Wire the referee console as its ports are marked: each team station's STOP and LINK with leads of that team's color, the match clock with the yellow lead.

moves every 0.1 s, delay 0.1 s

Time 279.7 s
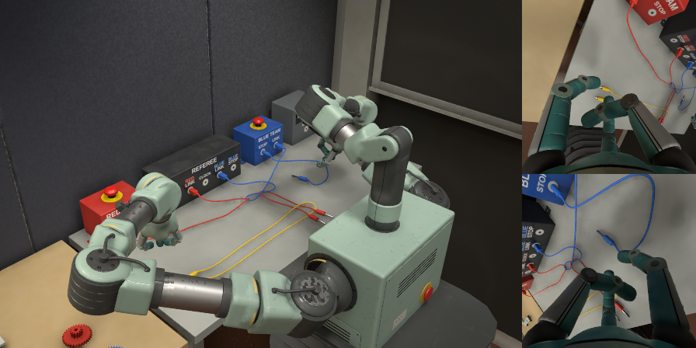C531 R550726648456586527573552455033t500528603i520512647m480511647e538648580 L438711523485587548475450583034t500471602i520489647m481489647e434656425

hold
hold
hold
hold
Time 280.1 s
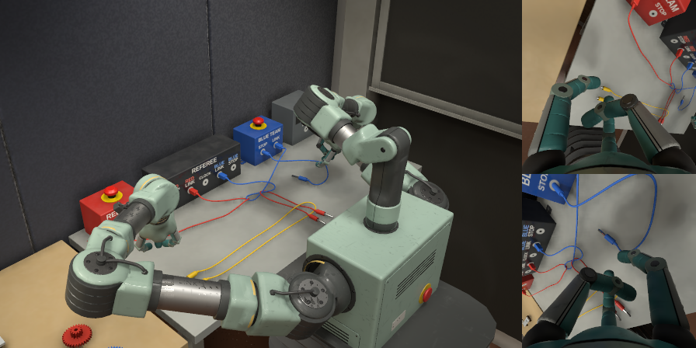C531 R550726648456586527573552455033t500528603i520512647m480511647e538648580 L438711523485587548475450583034t500471602i520489647m481489647e434656425

hold
hold
hold
hold
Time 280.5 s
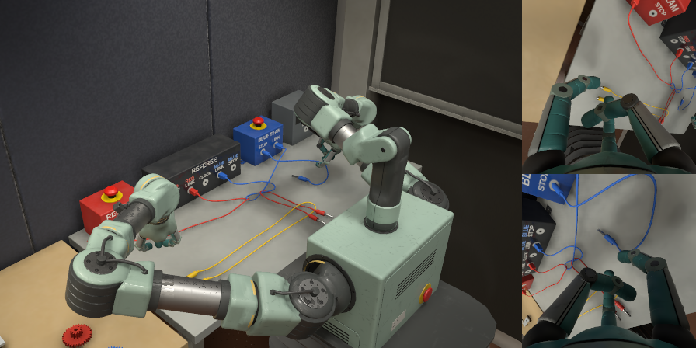C531 R550726648456586527573552455033t500528603i520512647m480511647e538648580 L438711523485587548475450583034t500471602i520489647m481489647e434656425

hold
hold
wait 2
R497504501
R494511504
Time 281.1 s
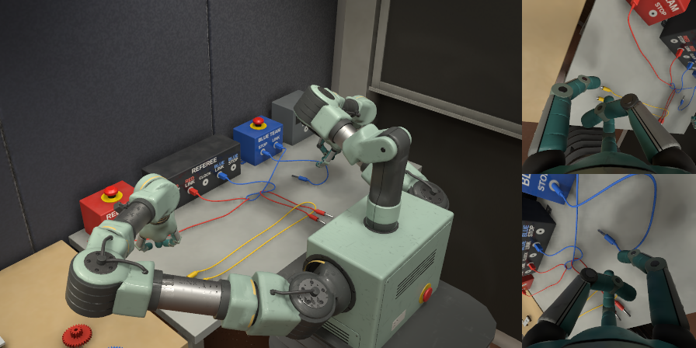C531 R550726648456586527573552455033t500528603i520512647m480511647e538648580 L438711523485587548475450583034t500471602i520489647m481489647e434656425

R487521508
R483528511499500499500
R481533513
R480533513
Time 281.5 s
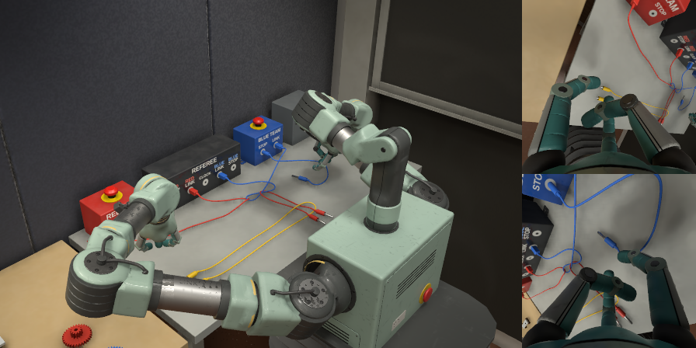C531 R546732651456586527573551455033t500528603i520512647m480511647e536656581 L438711523485587548475450583034t500471602i520489647m481489647e434656425

R482532511
R484529510500501500500
R488525507
R491520505
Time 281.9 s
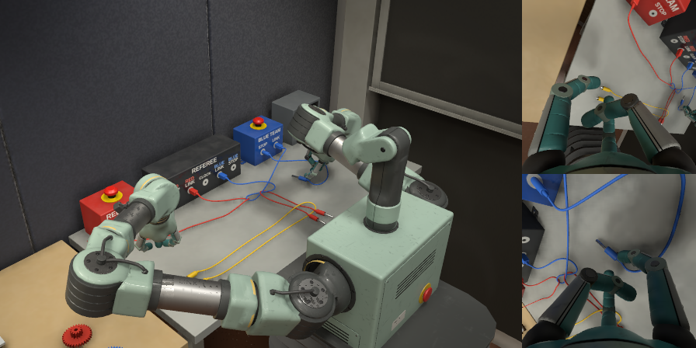C531 R541742654457586526573550454033t500528603i520512647m480511647e534665582 L438711523485587548475450583034t500471602i520489647m481489647e434656425

R495515503
R497510502
hold
hold
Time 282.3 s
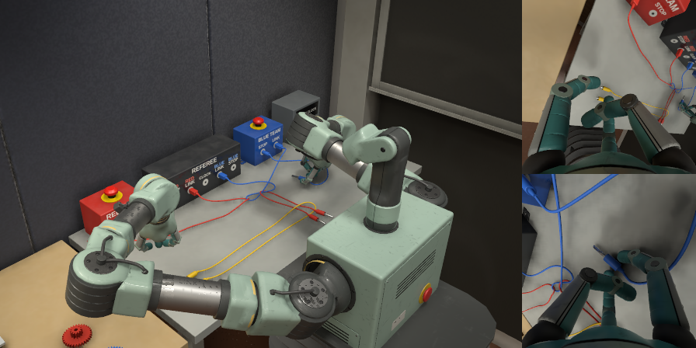C531 R538747656457586526573550454033t500528603i520511647m480511647e533669583 L438711523485587548475450583034t500471602i520489647m481489647e434656425

hold
Rm500501500
hold
Ri501502501
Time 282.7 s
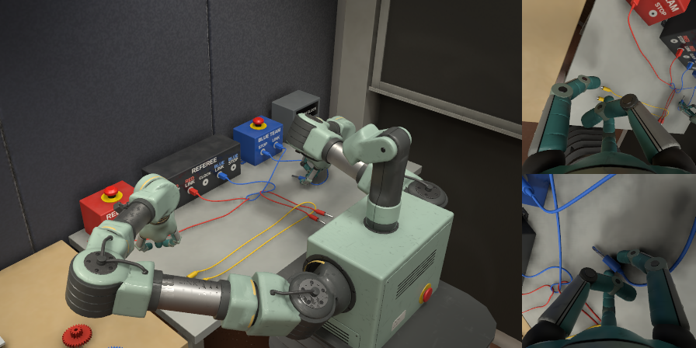C531 R538747656457586527573550454033t500528603i519511646m480511646e533669583 L438711523485587548475450583034t500471602i520489647m481489647e434656425

Rm500502501
Ri502503501
Rm501503501
hold
R501501500
Ri493496500m506496500
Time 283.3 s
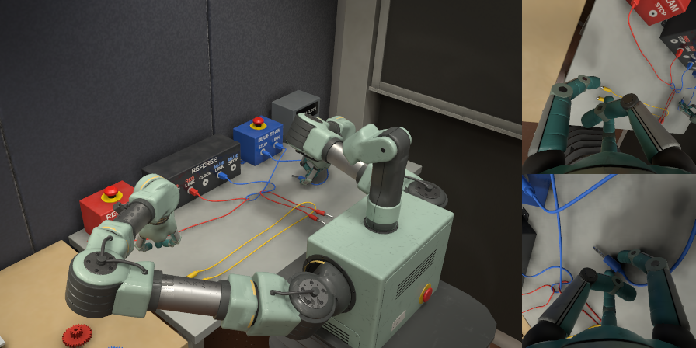C531 R538747656457586527573550454033t500528603i520512647m481512647e533669583 L438711523485587548475450583034t500471602i520489647m481489647e434656425

Ri492495501m507495501
Ri493496501
Ri499499502m501499502
Ri503502503m498502503
